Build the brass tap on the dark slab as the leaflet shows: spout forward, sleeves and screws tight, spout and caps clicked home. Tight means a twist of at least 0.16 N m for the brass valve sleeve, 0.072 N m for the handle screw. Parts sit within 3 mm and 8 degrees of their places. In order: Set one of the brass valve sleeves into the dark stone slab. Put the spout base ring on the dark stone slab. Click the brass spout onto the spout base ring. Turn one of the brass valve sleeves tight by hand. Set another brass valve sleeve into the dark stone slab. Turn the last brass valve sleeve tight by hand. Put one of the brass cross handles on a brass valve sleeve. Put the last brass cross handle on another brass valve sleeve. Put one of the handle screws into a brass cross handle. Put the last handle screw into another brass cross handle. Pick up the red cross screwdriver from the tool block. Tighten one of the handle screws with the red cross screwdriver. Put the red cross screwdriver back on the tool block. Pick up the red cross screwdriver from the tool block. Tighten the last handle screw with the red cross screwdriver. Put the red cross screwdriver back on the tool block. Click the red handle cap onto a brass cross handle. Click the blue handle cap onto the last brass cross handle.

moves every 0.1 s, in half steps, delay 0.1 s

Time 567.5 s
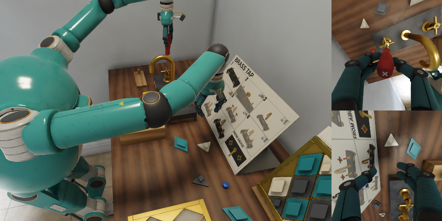C540 R539634407500600500402500478044t500469646i512530647m488530647e489585352 L499601498500600500465500406019t500518645i512481646m488484646e429561515

L498506501500548500500
L500506500500518500500
hold
hold
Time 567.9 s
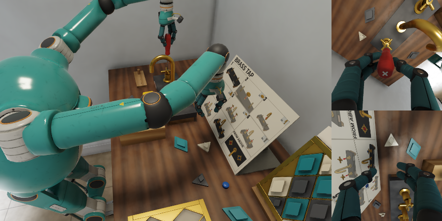C540 R539634407500600500402500478044t500469646i512530647m488530647e489585352 L499601498500600500439500421019t500518645i512481646m488484646e429561515

L498506501501534502500
L498506501501568502500
L501506502498580501500
L501506502498582501500e501504502
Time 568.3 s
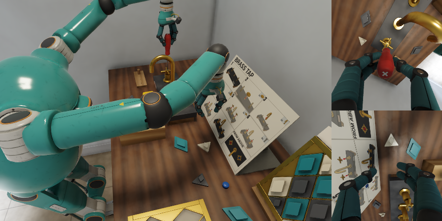C540 R539634407500600500402500478044t500469646i512530647m488530647e489585352 L499601498500600500417500444019t500518645i512481646m488484646e429562516

L500506500500582500500
L500506500500576500500
L500506500501548502500
L500506500501518502500
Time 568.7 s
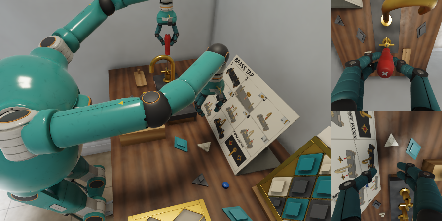C540 R538634407500600500402500478044t500469646i512530647m488530647e489585353 L499601498500600500400500497019t500518645i512481646m488483646e429563516

hold
hold
L501504502
L501500502
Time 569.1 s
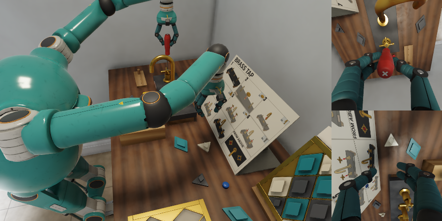C540 R538634407500600500402500478044t500469646i512530647m488530647e489585352 L499601498500600500400500501019t500518645i512481646m488483646e429563516

L501494502
L500490500
L500490500
L500496500500498500500
